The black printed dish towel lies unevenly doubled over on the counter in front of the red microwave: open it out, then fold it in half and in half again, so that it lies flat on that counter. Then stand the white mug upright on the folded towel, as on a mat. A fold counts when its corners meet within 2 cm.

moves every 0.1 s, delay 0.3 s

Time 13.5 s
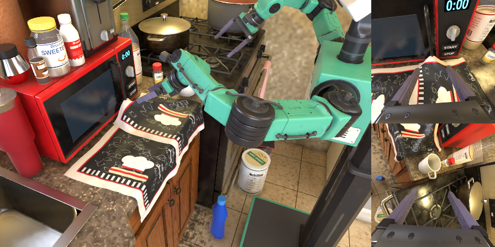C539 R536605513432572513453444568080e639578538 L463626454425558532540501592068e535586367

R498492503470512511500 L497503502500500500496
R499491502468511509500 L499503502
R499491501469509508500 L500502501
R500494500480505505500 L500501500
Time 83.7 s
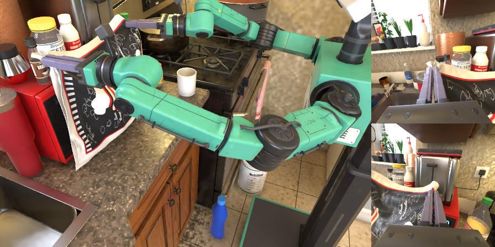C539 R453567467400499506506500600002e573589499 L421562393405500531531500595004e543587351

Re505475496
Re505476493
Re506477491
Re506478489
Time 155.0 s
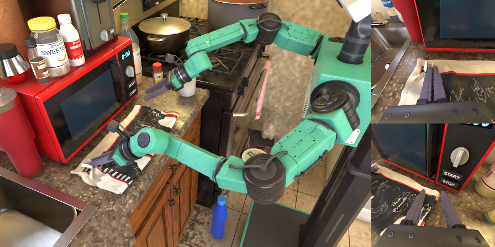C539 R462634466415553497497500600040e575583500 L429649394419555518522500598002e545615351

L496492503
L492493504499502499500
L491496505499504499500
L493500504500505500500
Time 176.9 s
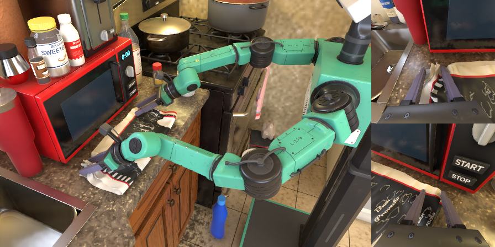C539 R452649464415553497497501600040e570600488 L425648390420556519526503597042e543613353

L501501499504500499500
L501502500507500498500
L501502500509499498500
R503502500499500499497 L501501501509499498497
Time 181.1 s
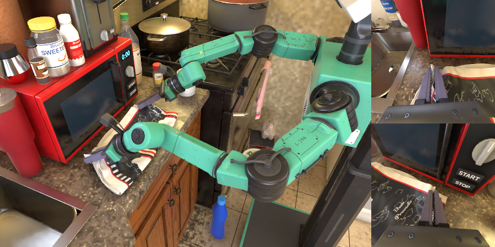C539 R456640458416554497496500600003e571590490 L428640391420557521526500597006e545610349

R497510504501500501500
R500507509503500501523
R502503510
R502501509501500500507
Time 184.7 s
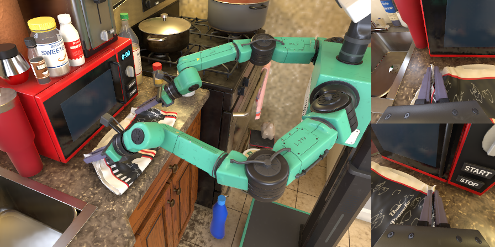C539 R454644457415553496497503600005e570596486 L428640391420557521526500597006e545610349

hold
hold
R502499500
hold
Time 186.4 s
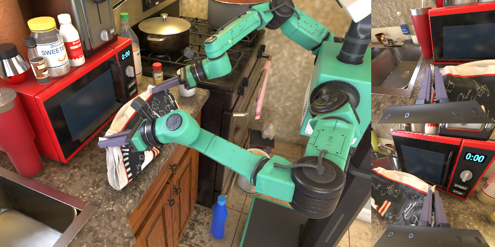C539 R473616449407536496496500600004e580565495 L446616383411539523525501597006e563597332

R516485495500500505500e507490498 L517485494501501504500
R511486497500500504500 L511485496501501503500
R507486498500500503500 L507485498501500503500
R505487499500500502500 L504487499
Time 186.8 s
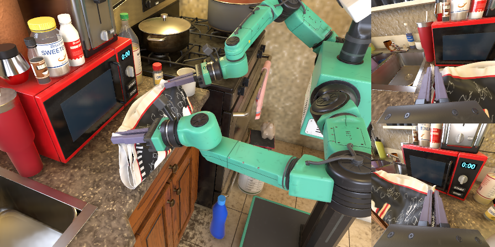C539 R484609445404528496496500600004e585560496 L456609379408530524525501597006e575588327

R503491500 L503492500500500501500
R502497501500500501500 L502497500500500501500
hold
hold
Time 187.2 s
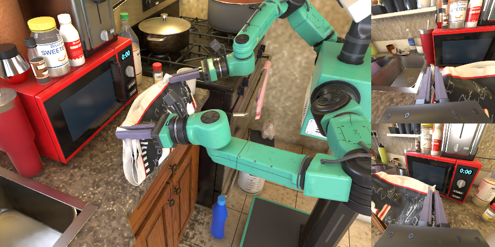C539 R487603444403523496496500600004e587557497 L459603378407526525526500597006e579586327

hold
hold
R501499501
hold
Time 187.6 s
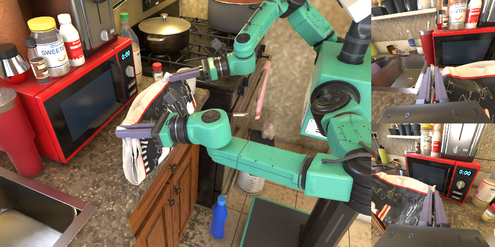C539 R487603444403522496496500600004e587557497 L459603378407526525526500597006e579586327

hold
hold
R494505503500501500500 L495503503
R487510506500501499500 L488508505500500499500
R483513507500500498500 L484513507500500498500
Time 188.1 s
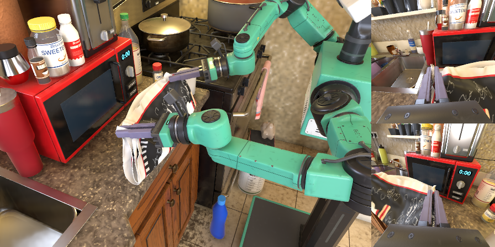C539 R487603444403522496496500600004e587557497 L459603378407526525526500597006e579586327

R483515508500500498500 L483514508499500498500
R484516508501500498500e491510495 L484514508499500498500
R485516508501500497500e492510494 L485515508499500497500
R484517508500500496500e491512495 L484518507499500496500
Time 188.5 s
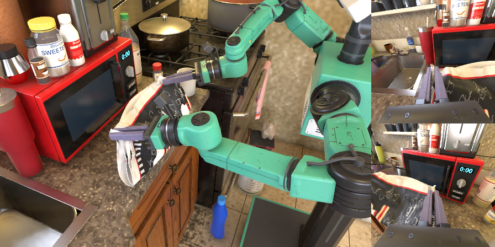C539 R480607446403524497497500600004e584560496 L453608380407528525526500597006e574589328

R483520509500499495500 L483520508499500495500
R482521509500499494500 L482521509498499495500
R483522509500500494500 L482521509498499494500
R484522508500500494500 L483521508498500494500
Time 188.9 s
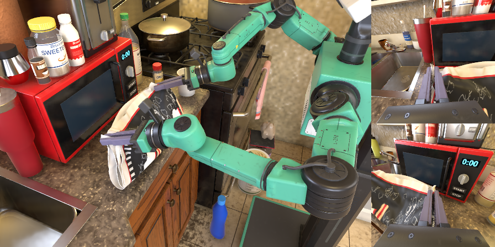C539 R473615450404529497497500600004e580565494 L445615383409533525526500596006e565595331

R486522507501500494500 L484521508498500494500
R486521507501500494500 L484521508498500494500
R486521508500499494500 L485521508498500494500
R487521507500499494500 L486521507498499494500e483507519
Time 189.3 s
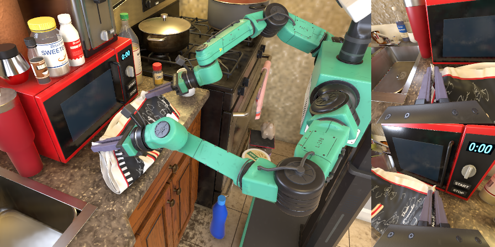C539 R464626453408539497497500600004e576572492 L437626387412542524526500597006e556603337

R489521506500500494500 L487521507498499495500
R491521506500500495500 L488520506499500495500
R492521505500499496500 L489520505499500495500
R494518504500500497500 L492517504
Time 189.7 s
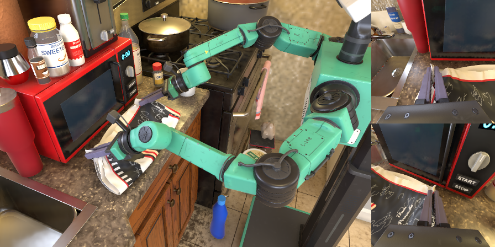C539 R458636456412548497497500600004e572582489 L429636390417551522526500597006e548608345

R497515503 L495513503499499499500
R500510502 L497510502
R501507501 L498507501
R502504501
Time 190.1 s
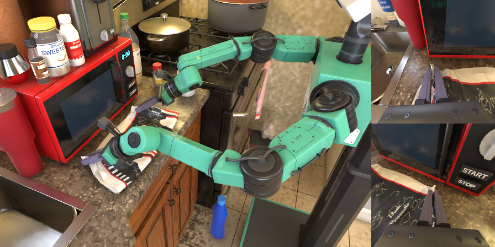C539 R453645458415553497497500600004e570594486 L424645392420556522526500597006e543610352

L501500501
L502499501
hold
hold
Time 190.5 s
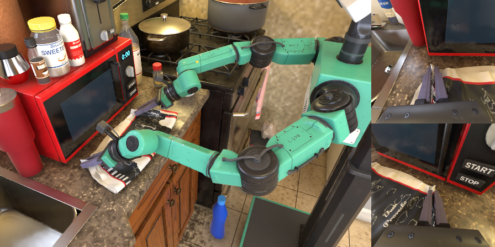C539 R453648458415553497497500600004e570598484 L423648393420556521525500597006e542612355

hold
hold
R503498500
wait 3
R504502501495499499500 L502499501500501500500
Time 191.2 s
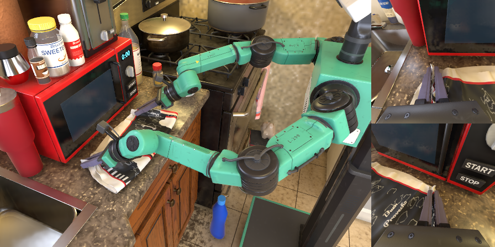C539 R453648458415553497497500600004e570598484 L423648393420556521525500597006e542612355

R504504501490499499500
R503503501490499500500 L501499501
R503503501493500500510 L501499500500500500512
R502502502 L500500497
R502502504499500500514 L500500495500500500525
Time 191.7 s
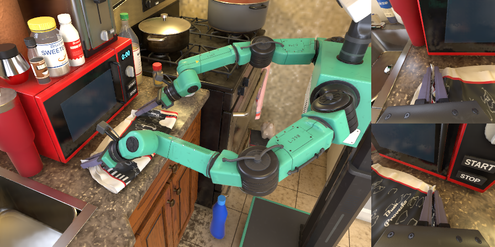C539 R453649458416553493497507600004e570599486 L423648393420556522526500596006e542612355

R502502507 L499499495
R503502508500500499510 L499499494500500500512
R503502507501500499500 L499499495
R502503507502500499508 L499499495499500500509
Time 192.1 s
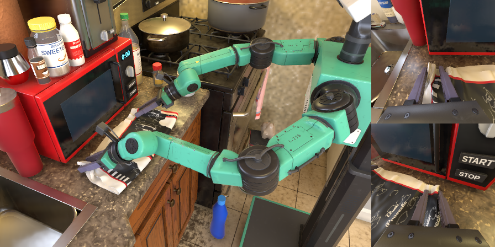C539 R453649458415552490496514599024e570601488 L423648392420556522526500596031e542612355

R502502507502500499500 L500499494
R502502506502500499500 L500499495
L500499497
R503502502
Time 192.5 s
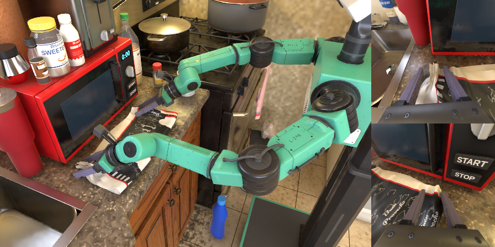C539 R453648461415552490496512599042e571601490 L422648389420556522527500596052e542611355

hold
hold
hold
hold
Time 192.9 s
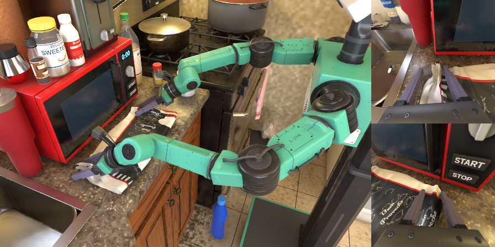C539 R453649463415553491496510599042e571601490 L422648387420556522527500596052e542611354

L501500501
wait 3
R504494501503500500500 L502494500501499501500
R505488501506501500500 L503489500
R504485501506501500500 L505485499
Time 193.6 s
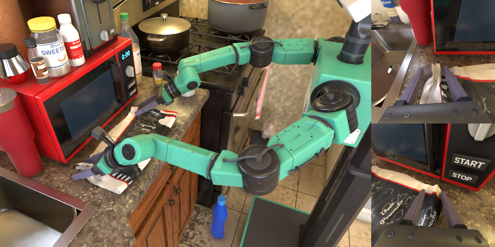C539 R453649463415553491496510599042e571601490 L422648387420556522527500596052e542611354

R503488500504500500494 L507482498
R502494500502500500500 L511479498
R500498500501500500488 L515478500
R499501500 L517478500
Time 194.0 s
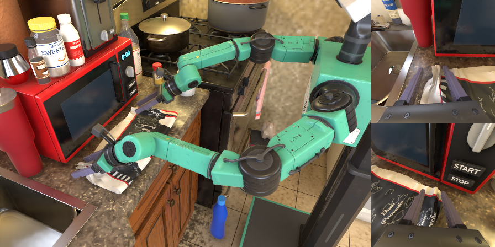C539 R453645463415553495497504600042e570596490 L422645387420556522526500597052e543610353

R500501500 L517480499
R501505500 L514485499
R502509500 L511491500
R502510501 L507495500
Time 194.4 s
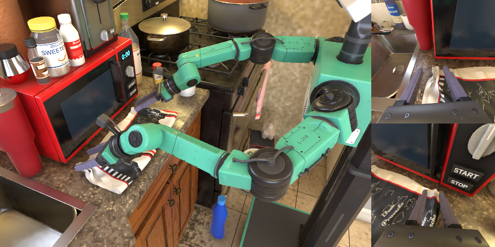C539 R452644463416553496496502600030e570597488 L428635386419555521525500597052e547606345

R502509501500500500505 L505496500
R502505501
R503501502500500500514
R503501505 L502499500
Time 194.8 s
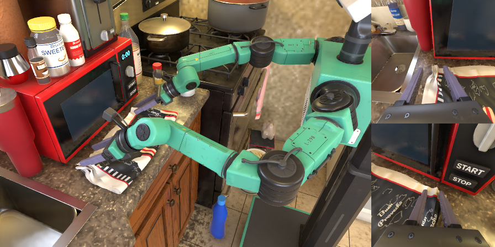C539 R452648463416553496496502600030e570599487 L432632385420555521525500597052e549605343

R502501507500500500505
R502501506
R503500504
R504497503
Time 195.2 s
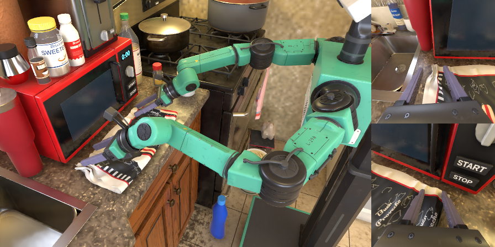C539 R452649463415553496496501600044e570600487 L433631385420555522526500597052e549604343

R504494502
R504489501501501500500
R506484500
R510482500
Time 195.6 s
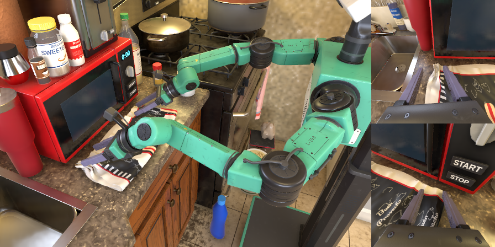C539 R452649465415553496496501600049e570600488 L433631385420555522526500597052e549604343

R513482501
R519481503
R522481503e509470516
R516487502
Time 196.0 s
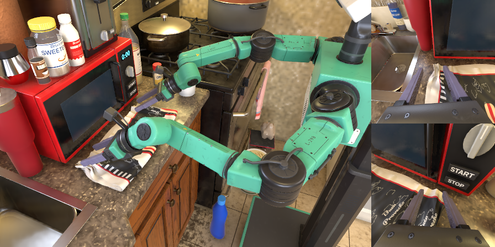C539 R454643465415553497497500600049e571594491 L433631385420555522526500597052e549604343

hold
hold
hold
hold
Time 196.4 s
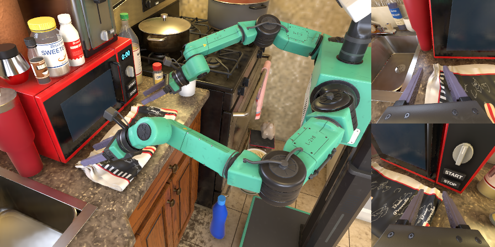C539 R460636466415553497497500600049e574583497 L433631385420555522526500597052e549604343

hold
hold
L502497500
hold
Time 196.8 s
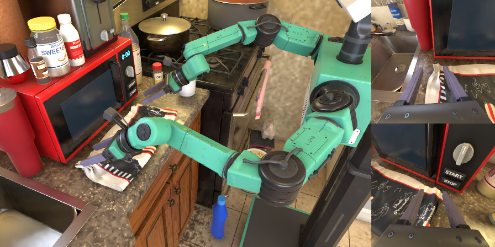C539 R460636466415553497497500600049e574583497 L432631385420556522526500597052e549604343

hold
hold
R492504489 L493507512499500500482
R482509479500499500500 L485515522499500500476
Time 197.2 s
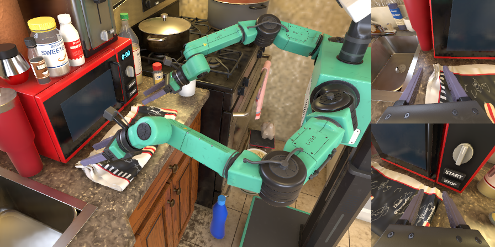C539 R460636466415553497497500600049e574583497 L433631385420556522526500597052e549604343

R481514480 L482520522
R486515488 L486520516500500500500
R493516495 L492518509
R499517501 L496516504
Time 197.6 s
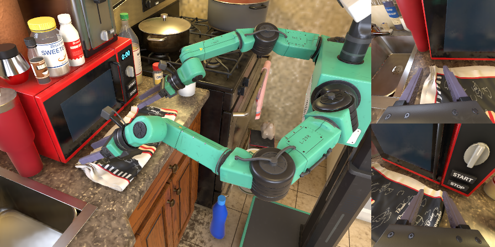C539 R455639460416554497496500600049e571589491 L428635391420556521526500597037e546607347

R502513503 L499514502
R502507502 L500512501500500500505
R503504502 L501510499501500500500
R503504501 L501509499501500500508
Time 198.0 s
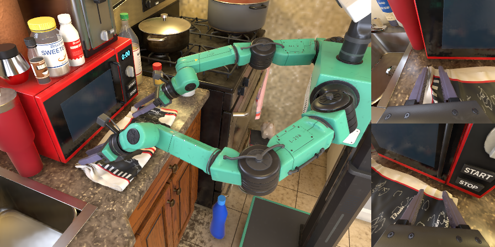C539 R451647458416554497496500600049e570599483 L424644394420556521526500597028e542611354

L501506498501500500500
R504501501 L502503499501500500506
L501501498
L500501497500500500509
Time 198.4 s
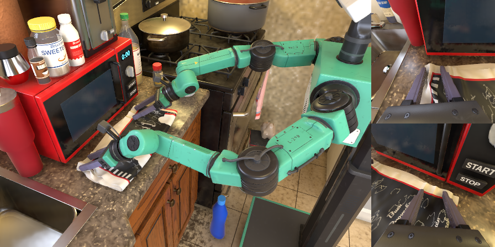C539 R451649459415553497496500600049e570601482 L424648394420556522526499597036e542612355

L500501496
L500501495499500499505
L500501495
R502500501 L500499497
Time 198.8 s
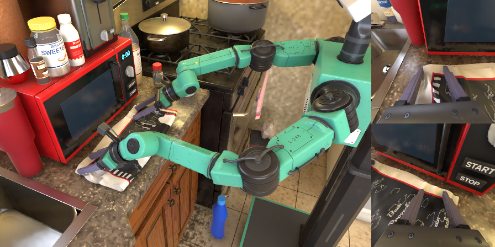C539 R452649459415553497496500600049e570601483 L423649393420555523526498596051e542613355

R503497501 L501495498
R504493501500500500500 L502491499
R505487501 L504485500499500501500
R506482501 L506480500
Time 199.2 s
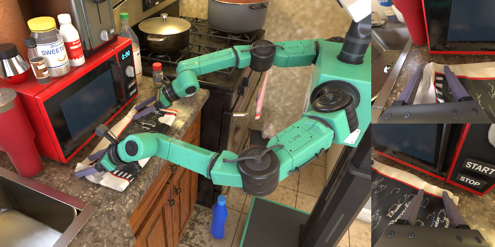C539 R452649459415553497496500600049e570601482 L423649391420556522526499596056e542612355

R511479504 L512476498
R518477508 L519473494
R526475515 L528469491
R530474519 L533468490
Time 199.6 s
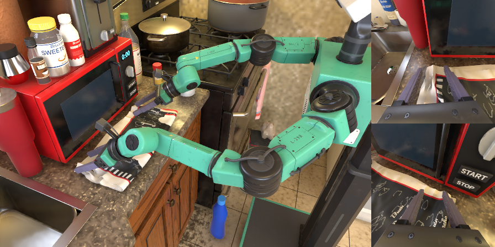C539 R453642460415553497496500600049e570594488 L425641390420556522526500597056e544609351

R522483513 L524479494
R510494505 L509492498
hold
hold
